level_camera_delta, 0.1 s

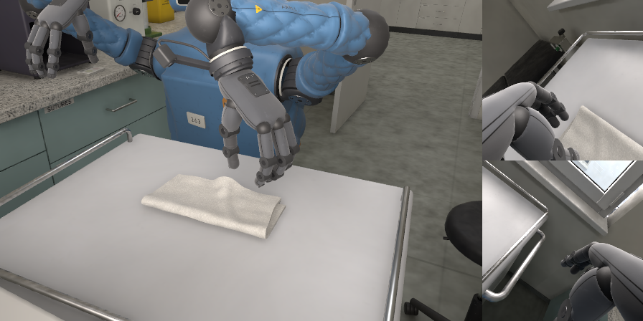R -334 216 817, 0 100 0, -46 0 -89, 96, tips 17 -13 122, 29 106 124, 6 107 125, -18 107 121. L 16 289 531, -5 100 1, -74 -4 67, 42, tips 17 -17 124, 26 -76 124, 6 -76 125, -15 -76 121. Camera 1282, 1 46 89, 100 -2 0

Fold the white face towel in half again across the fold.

R500500500500500500500 L505502486503474501501t500500500i500499500m500499500r500500500
